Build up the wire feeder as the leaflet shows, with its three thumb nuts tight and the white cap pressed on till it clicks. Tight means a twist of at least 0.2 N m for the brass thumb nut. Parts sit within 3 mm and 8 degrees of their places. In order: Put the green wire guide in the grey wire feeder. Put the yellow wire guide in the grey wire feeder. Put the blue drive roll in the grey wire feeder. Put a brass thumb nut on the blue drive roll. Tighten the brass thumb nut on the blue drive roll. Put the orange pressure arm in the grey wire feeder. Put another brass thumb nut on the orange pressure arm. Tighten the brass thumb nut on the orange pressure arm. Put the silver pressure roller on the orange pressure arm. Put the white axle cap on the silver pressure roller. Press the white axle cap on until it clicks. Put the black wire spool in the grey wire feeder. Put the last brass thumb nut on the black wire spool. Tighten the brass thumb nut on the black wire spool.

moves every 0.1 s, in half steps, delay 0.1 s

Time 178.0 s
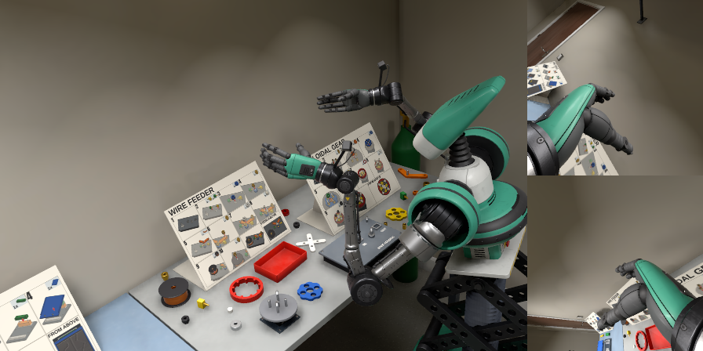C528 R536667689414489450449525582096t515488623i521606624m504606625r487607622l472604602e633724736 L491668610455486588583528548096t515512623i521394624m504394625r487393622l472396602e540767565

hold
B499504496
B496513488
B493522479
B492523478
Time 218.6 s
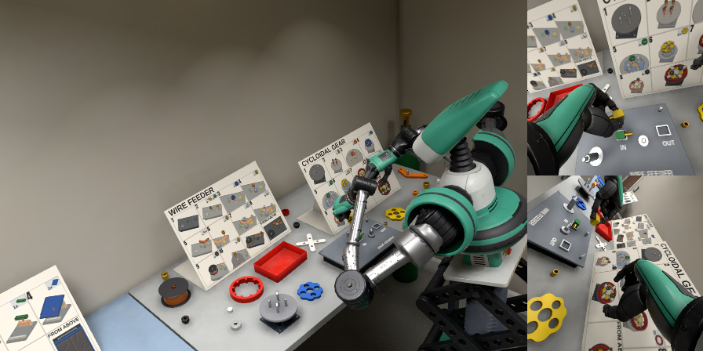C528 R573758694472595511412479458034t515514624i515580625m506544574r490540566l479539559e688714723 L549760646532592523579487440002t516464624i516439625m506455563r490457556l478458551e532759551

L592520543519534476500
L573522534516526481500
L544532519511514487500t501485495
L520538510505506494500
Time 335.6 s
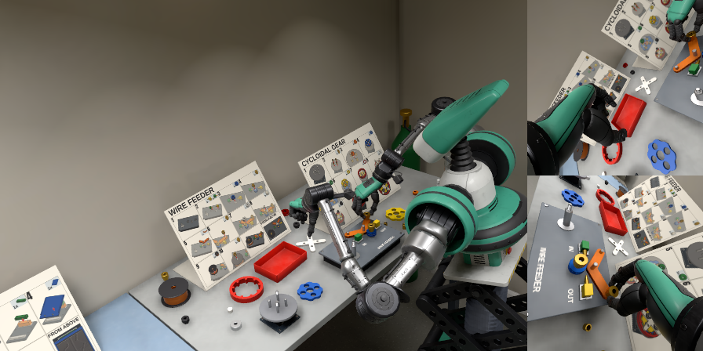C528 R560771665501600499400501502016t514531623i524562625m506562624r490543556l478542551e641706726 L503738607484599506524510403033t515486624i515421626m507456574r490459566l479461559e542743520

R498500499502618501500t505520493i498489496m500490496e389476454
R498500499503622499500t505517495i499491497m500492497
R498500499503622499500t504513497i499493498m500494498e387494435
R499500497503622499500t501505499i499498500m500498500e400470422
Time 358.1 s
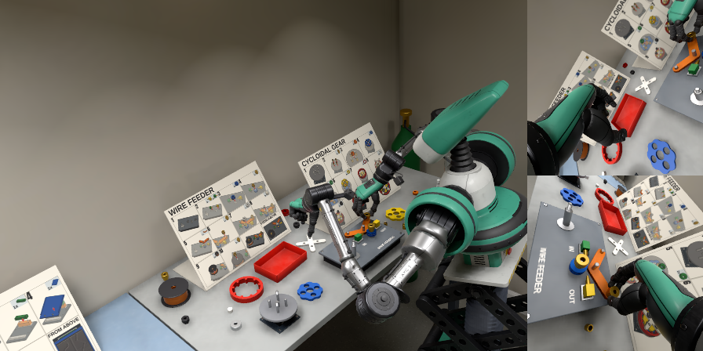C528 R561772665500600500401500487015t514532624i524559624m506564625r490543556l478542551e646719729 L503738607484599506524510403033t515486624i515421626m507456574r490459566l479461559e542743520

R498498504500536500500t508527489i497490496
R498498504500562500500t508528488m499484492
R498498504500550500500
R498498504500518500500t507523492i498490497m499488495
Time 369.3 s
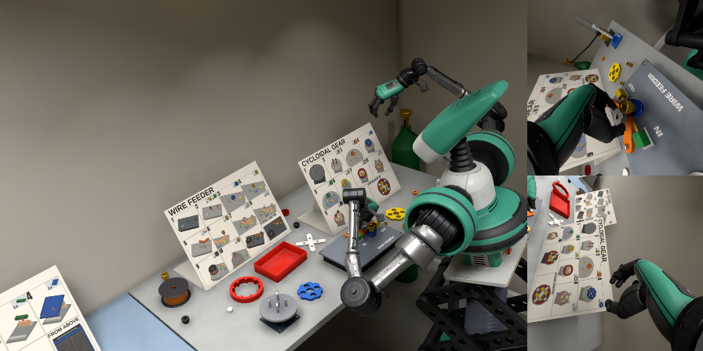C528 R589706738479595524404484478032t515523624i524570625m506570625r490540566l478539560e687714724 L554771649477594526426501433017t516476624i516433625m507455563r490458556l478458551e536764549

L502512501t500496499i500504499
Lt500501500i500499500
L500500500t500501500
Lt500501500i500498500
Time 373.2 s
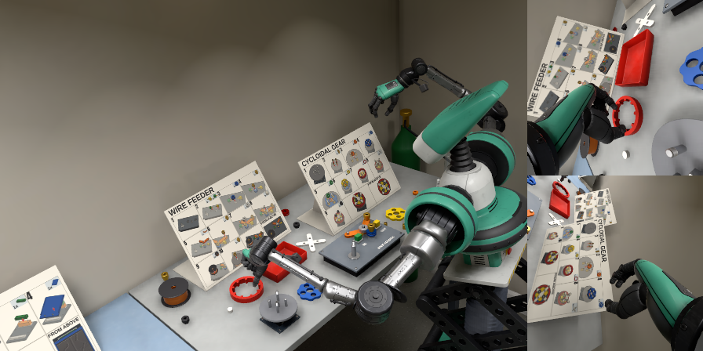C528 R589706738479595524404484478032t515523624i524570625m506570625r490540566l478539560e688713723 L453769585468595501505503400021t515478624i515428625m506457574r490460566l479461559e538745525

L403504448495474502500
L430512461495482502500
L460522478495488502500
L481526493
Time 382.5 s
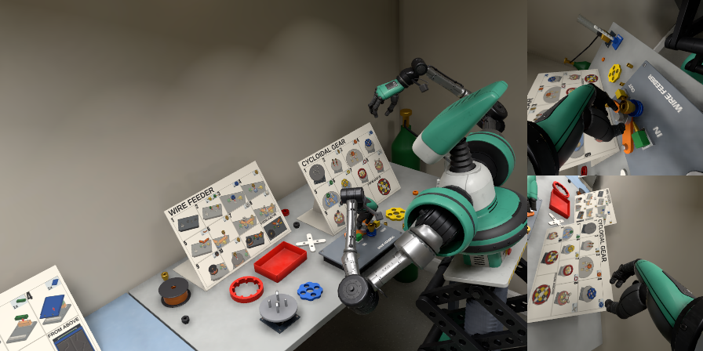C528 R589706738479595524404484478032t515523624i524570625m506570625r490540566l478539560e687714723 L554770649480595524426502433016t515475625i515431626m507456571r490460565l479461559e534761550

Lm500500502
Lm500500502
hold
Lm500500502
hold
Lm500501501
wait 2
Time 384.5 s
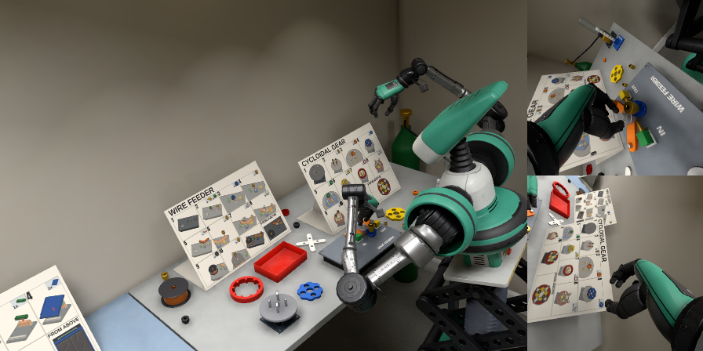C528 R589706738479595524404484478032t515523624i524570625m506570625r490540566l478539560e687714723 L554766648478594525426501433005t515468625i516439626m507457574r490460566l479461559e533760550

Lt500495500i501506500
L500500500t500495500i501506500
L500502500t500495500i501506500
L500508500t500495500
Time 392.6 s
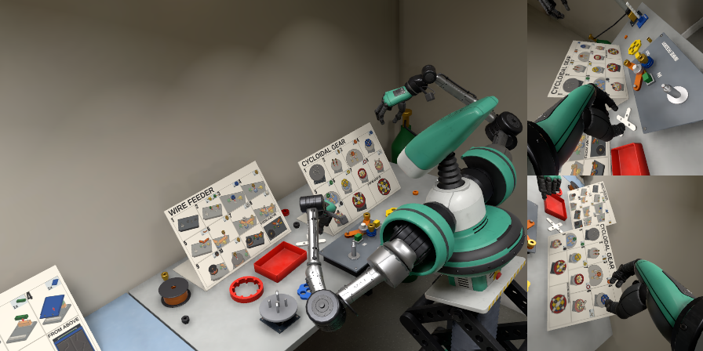C528 R592706716483595527401484496032t515523624i524570625m506570625r490540566l478539560e686714681 L515757629484595525442511420016t515475625i515431626m506457574r490460566l479461559e500752525

B498564455
B498565454
B498565454
B498563455
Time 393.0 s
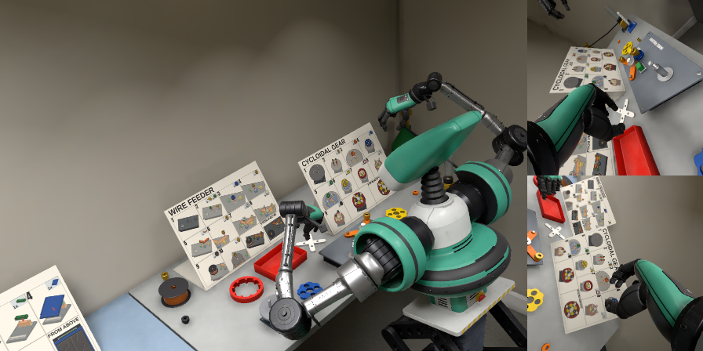C528 R592706699487595529402484509032t515523624i524570625m506570625r490540566l478539560e680714652 L504757623488595527431512428016t515475625i515431626m506457574r490460566l479461559e475752522

B498561457
B498558460
B498554462
B498549466
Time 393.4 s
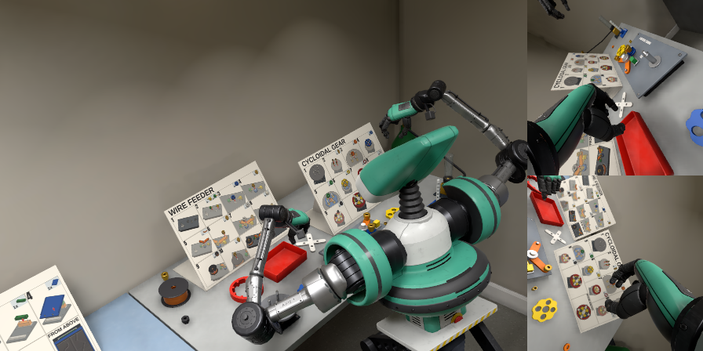C528 R589706684491595531404484521032t515523624i524570625m506570625r490540566l478539560e672714627 L493757619491595529423512437016t515475625i515431626m506457574r490460566l479461559e453752523

B498543470
B499537474
B499530478
B499523484
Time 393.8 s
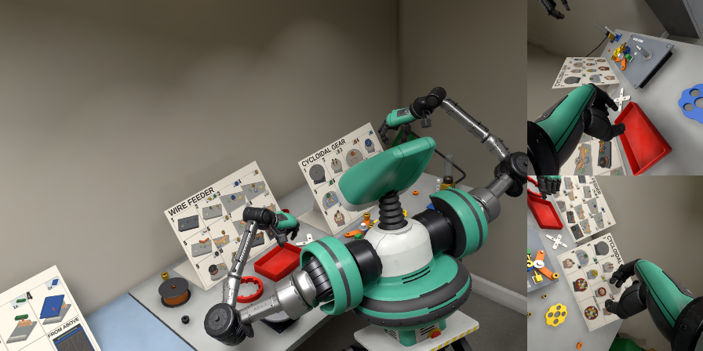C528 R586706674493595531406484529032t515523624i524570625m506570625r490540566l478539560e664714611 L485757617494595529418512444016t515475625i515431626m506457574r490460566l479461559e438752525

B499515490
hold
hold
hold
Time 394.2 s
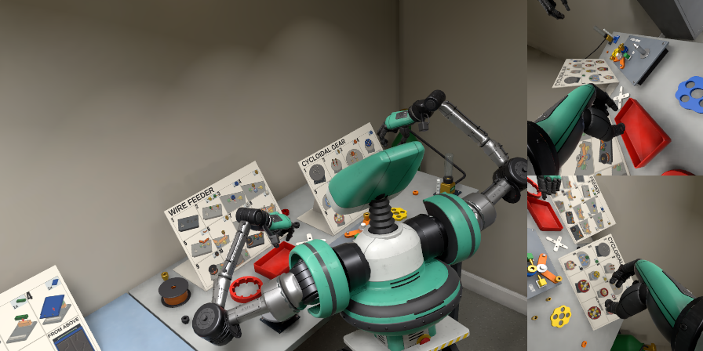C528 R585706671494595532406484531032t515523624i524570625m506570625r490540566l478539560e662714608 L482757617495595530417512446016t515475625i515431626m506457574r490460566l479461559e434752525

hold
hold
L482492496501488498500
L464480491500474496500t500506500i500495500
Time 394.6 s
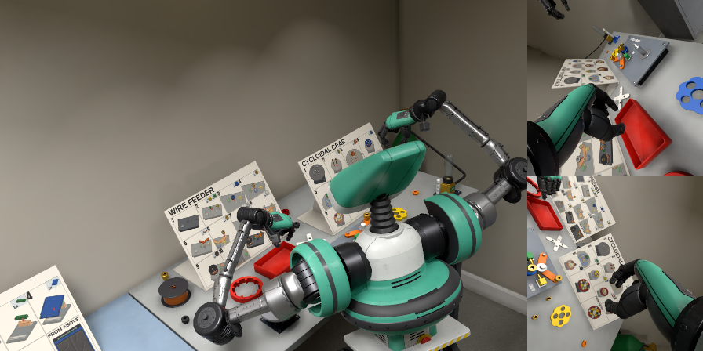C528 R585706671494595531406484531032t515523624i524570625m506570625r490540566l478539560e662714608 L482757617494595529417512445016t515475625i515431626m506457574r490460566l479461559e434752524

L441468484502456492500t500511500i500489500
L420462481503442490500t500511500i500489500
L407458476504432488500i500493499e495452420
L402458476504428487500e506482438
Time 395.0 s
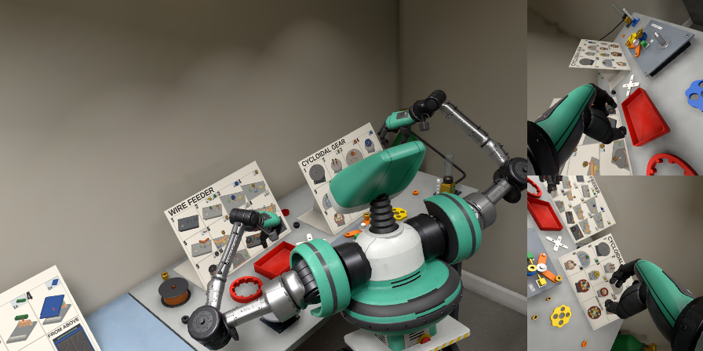C528 R585706671494595531406484531032t515523624i524570625m506570625r490540566l478539560e663714608 L468750614490595528442517421031t515485625i515421626m506457574r490460566l479461559e432743509

L401464476506426487500e515516461
L398474477505424489500e517532475
L398484477505424489500e516532486
L398494477505424489500
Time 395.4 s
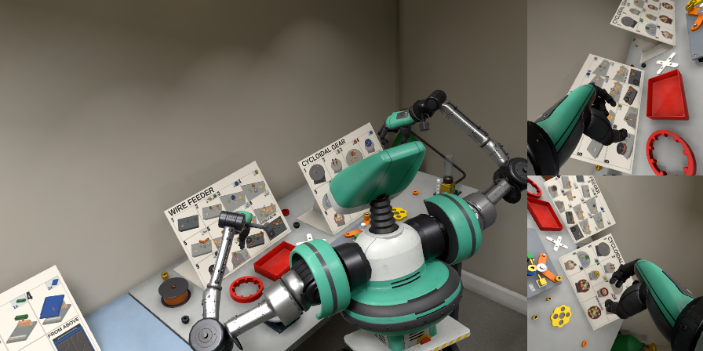C528 R585706671494595531406484531032t515523624i524570625m506570625r490540566l478539560e663714608 L447743608485595525492524403033t515487625i515420625m506457574r490460566l479461559e436748503

L398510477504424491500
L397524478506424492500
L399540479505424494500
L400552477505424494500
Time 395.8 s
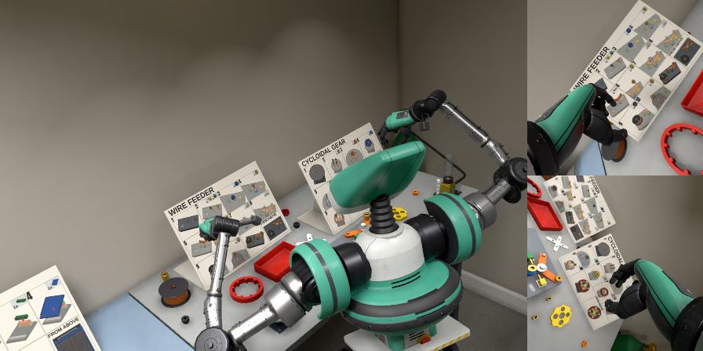C528 R585706671494595531406484531032t515523624i524570625m506570625r490540566l478539560e662714608 L426746603479596520545528415033t515487625i515420625m506457574r490460566l479461559e438752501

L401562478505426494500
L403566479506428496500
L416560481505436498500
L432552484505448498500e495496511
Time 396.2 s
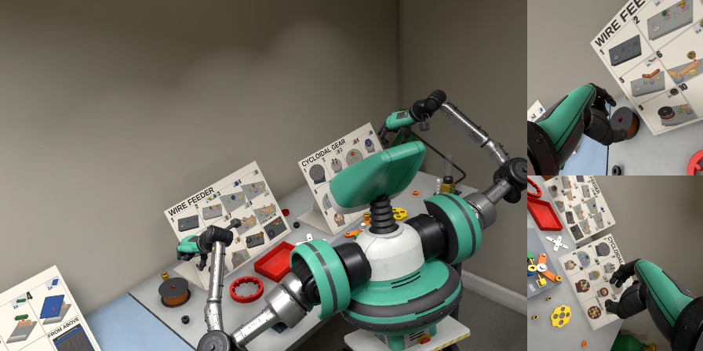C528 R585706671494595531406484531032t515523624i524570625m506570625r490540566l478539560e663714608 L405758598475596513582528450033t515487625i515420625m506457574r490460566l479461559e439754502

L458546490503466499500
L478542496502482501500
L492530498
L498520499
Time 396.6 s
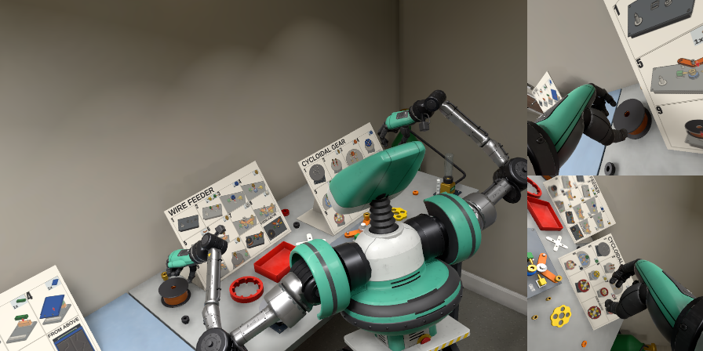C528 R585706671494595531406484531032t515523624i524570625m506570625r490540566l478539560e662714608 L397767596473596509591529470033t515487625i515420625m506457574r490460566l479461559e439755502

L500510500
hold
hold
hold
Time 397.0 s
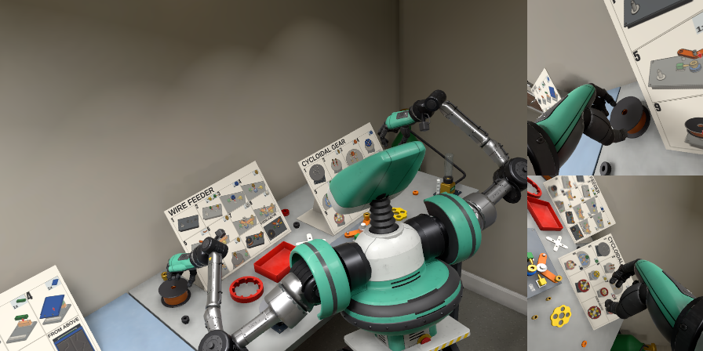C528 R585706671494595531406484531032t515523624i524570625m506570625r490540566l478539560e662714608 L397769596473596509591529470033t515487625i515420625m506457574r490460566l479461559e439755502

hold
L500516500
L502534501
L502540501
L501534503500498500500
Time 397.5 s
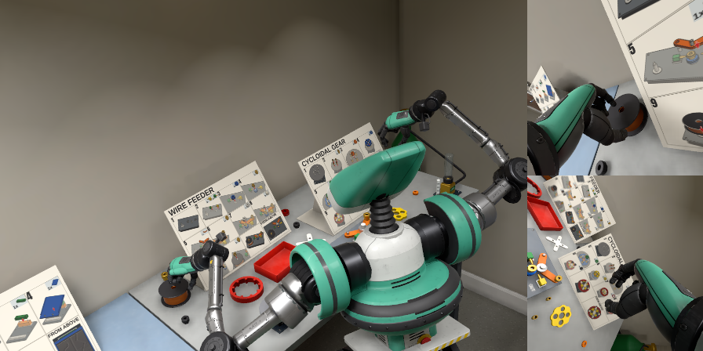C528 R585706671494595531406484531032t515523624i524570625m506570625r490540566l478539560e662714608 L397774596473596509591529469033t515487625i515420625m506457574r490460566l479461559e441757501

L499528502
L500522500500500500500
L501518498
L500510500
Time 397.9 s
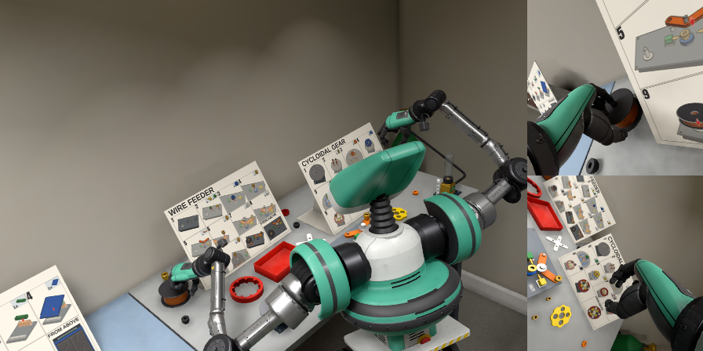C528 R585706671494595531406484531032t515523624i524570625m506570625r490540566l478539560e662714608 L397780597473596509591529470033t515487625i515420625m506457574r490460566l479461559e442759501

L500506500
hold
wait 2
L497498501t500492499i500505500
hold
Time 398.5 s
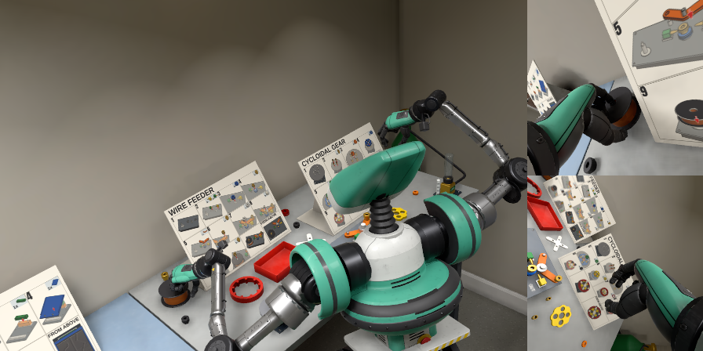C528 R585706671494595531406484531032t515523624i524570625m506570625r490540566l478539560e662714608 L397780597473596509591529470033t515487625i515420625m506457574r490460566l479461559e442759501

L495496502
Lt500497500i500501500
L496498500t500498500i500499500
L496498500t500498500
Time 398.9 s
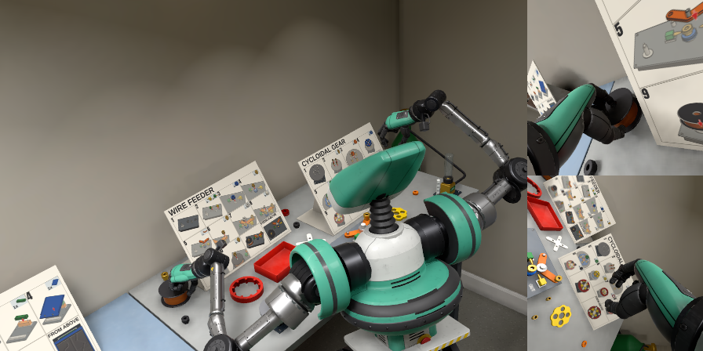C528 R585706671494595531406484531032t515523624i524570625m506570625r490540566l478539560e662714608 L396780597473596509591529470023t515479624i515424625m506457574r490460566l479461559e442759501

Lt500497500
L497498501
L497498501t500497500
L497498501t500497500
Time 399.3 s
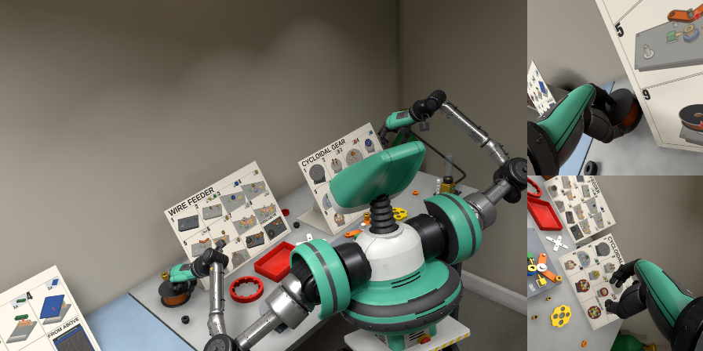C528 R585706671494595531406484531032t515523624i524570625m506570625r490540566l478539560e662714608 L396780597473596509591529470020t515476624i515425625m506457574r490460566l479461559e441759502

hold
Lt500497500
Lt500494499i500507500
Lt502479494i502523495m500500498r500499498l500500498
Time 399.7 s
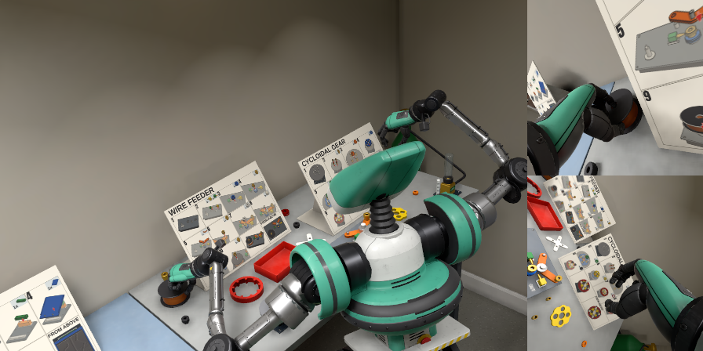C528 R585706671494595531406484531032t515523624i524570625m506570625r490540566l478539560e662714608 L396780597473596509591529470017t515473624i515425625m506457574r490460566l479461559e441759502

Lt504466485i505536487m500500497r500500497
Lt504463483i505536485m500500497l501500497
Lt505462482i507538484m500500497r500500497
Lm500500497r500500497l501499498
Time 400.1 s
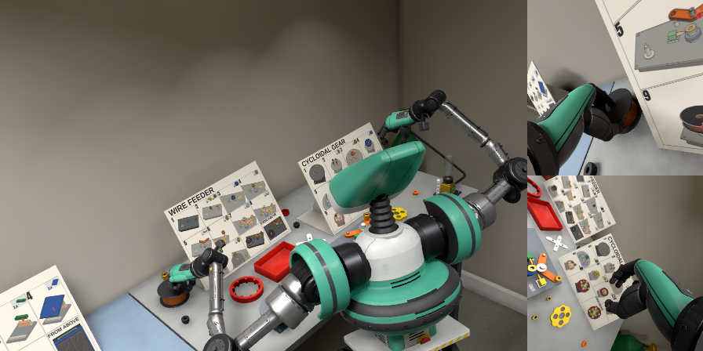C528 R585706671494595531406484531032t515523624i524570625m506570625r490540566l478539560e662714608 L395780597473596509591529470012t515469623i516428625m506457570r490460562l479461556e441759502

Lt504464483m500500497l500499498
Li506539483m500500497r500500497l500500498
L500494500m500500497l500500498
hold
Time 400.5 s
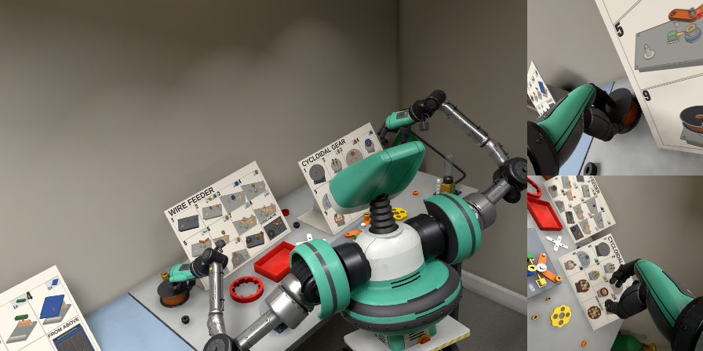C528 R585706671494595531406484531032t515523624i524570625m506570625r490540566l478539560e662714608 L395780597473596509591529470012t515469623i516428625m506457566r491460559l479460554e441759502

L503494499m500500497r499499498l500499498
hold
hold
L500496500t505464483m500499499r500499499l500499499
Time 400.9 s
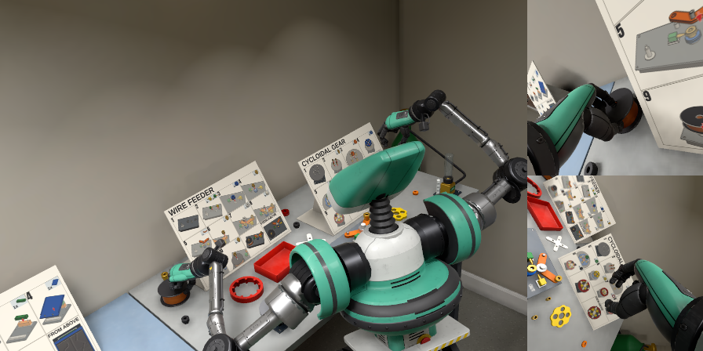C528 R585706671494595531406484531032t515523624i524570625m506570625r490540566l478539560e662714608 L396780597473596509591528470012t515469623i517428625m506457564r490459557l478459552e441759502

L500484500e494488499
L501464498
L504442495499504502500m500499500r500498499
L510432489499510502500
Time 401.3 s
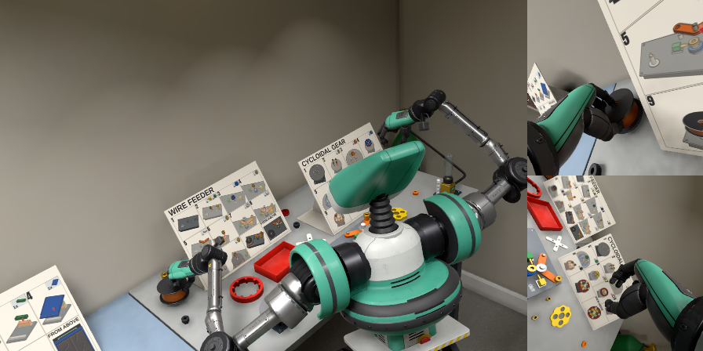C528 R585706671494595531406484531032t515523624i524570625m506570625r490540566l478539560e663714608 L396774597473596509591528469012t514469623i517428625m506456563r490458556l478458551e440756502

L516424481502520501500
L523420471502528501500
L526420466499534502500
L528420465499536502500
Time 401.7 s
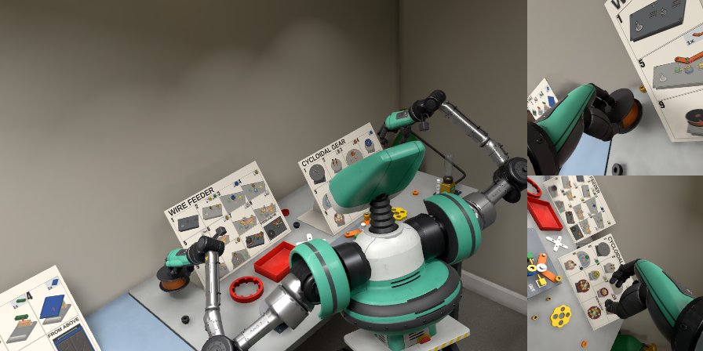C528 R585706671494595531406484531032t515523624i524570625m506570625r490540566l478539560e663714608 L400758592475596514583528453012t514469623i517428625m506455563r490457556l478458551e442757497

L529422468500536500500t507464483
L535424470500538500500
L545430477500540500500
L558438486502544501500
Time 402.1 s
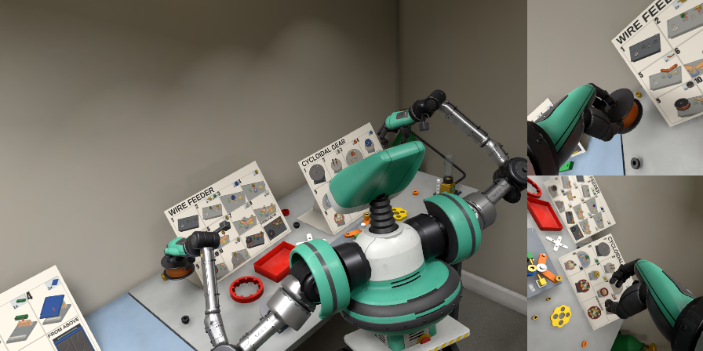C528 R585706671494595531406484531032t515523624i524570625m506570625r490540566l478539560e663714608 L408743587480596520567528432013t515469623i517428625m506455563r490457556l478458551e444759496

L571452497502544501500
L577466507500542500500
L581480516500540500500e496496505
L584488519501538498500e495496502
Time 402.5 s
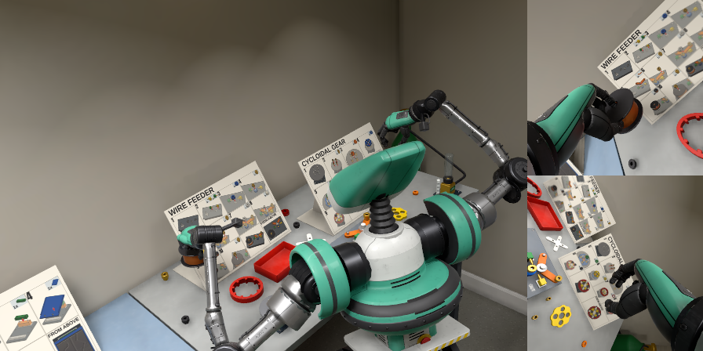C528 R585706671494595531406484531032t515523624i524570625m506570625r490540566l478539560e663714608 L423736588486596525544529415013t515469623i517428625m506455563r490457556l478458551e443759497

L583494521501536498500
L582494523501536498500
L582492523501536498500
L582492523501536498500t508464483
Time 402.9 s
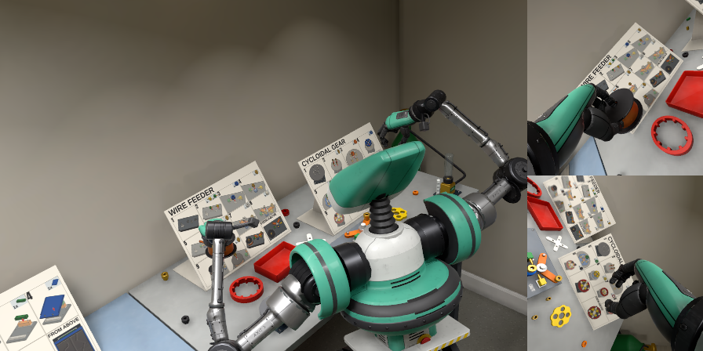C528 R585706671494595531406484531032t515523624i524570625m506570625r490540566l478539560e662714608 L440735593494596527520528406013t515469623i517428625m506455563r490457556l478458551e441757499

L583494521501536498500
L583494521503536499500
L582494523503536499500
L582494523501534498500
